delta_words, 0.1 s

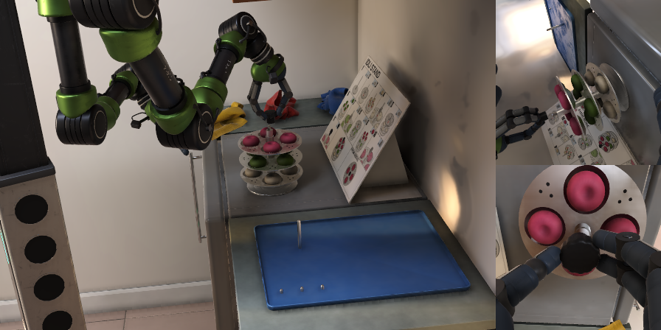R 18 634 1674, 0 100 0, -97 0 -23, 25, tips 0 -22 145, 12 20 147, -12 21 146. L -240 718 1757, 57 35 -74, 9 87 48, 126, tips 0 75 145, 12 -74 147, -12 -74 147. Base. Camera 1704, -3 42 91, 100 7 0

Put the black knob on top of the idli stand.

R left 6 down 4 away 9 tipaway 0 close 15t500507498i500494498m500496498 L right 0 tipaway 0 B500500500
